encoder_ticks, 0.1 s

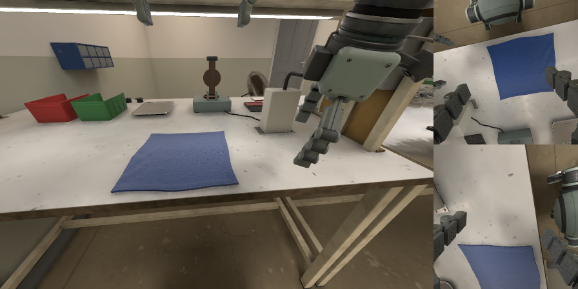R joints 153 59 -114 130 118 -89 3, 393 -200 98, 30 0 -96, -85 45 -26, 116. L joints 154 12 -110 75 -29 104 -120, 407 -7 276, 0 0 -100, 0 100 0, 116. Torso joints 203. Head -6 31. Camera 158 -9 237, 86 -9 -51, -10 -99 0
3794,2715,755,3527,3393,1039,2083,116,3804,2184,793,2907,1718,3234,678,116,203,1982,2397

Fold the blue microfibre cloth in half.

3790,2712,755,3523,3394,1041,2080,116,3804,2187,790,2913,1717,3229,686,116,203,1982,2397
